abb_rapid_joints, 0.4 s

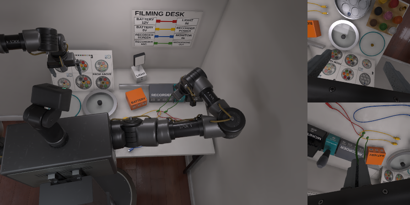R joints 44 110 -40 130 -69 11 88, 317 -538 359, 27 9 -96, -53 85 -7, 3. L joints 131 2 -106 98 -69 39 -173, 456 10 475, 0 0 -100, 0 100 0, 110. Torso joints 940. Base. Camera -264 -220 1381, 47 -16 -87, -18 -98 8
T_ROB_R: MoveAbsJ [43.7,109.9,-39.6,129.6,-68.6,11.5,88.3], vmax, fine, tool0;
T_ROB_R: g_MoveTo 2.5;
T_ROB_L: MoveAbsJ [131.3,1.6,-106.4,97.7,-68.8,38.9,-172.5], vmax, fine, tool0;
T_ROB_L: g_MoveTo 110.0;
Set_torso [940.2];
Set_base [0.0,0.0,0.0];

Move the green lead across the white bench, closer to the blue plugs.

T_ROB_R: MoveAbsJ [46.5,119.3,-51.4,124.5,-65.3,11.7,86.5], vmax, fine, tool0;
T_ROB_R: g_MoveTo 0.0;
T_ROB_L: MoveAbsJ [131.3,1.6,-106.3,97.8,-68.8,38.9,-172.4], vmax, fine, tool0;
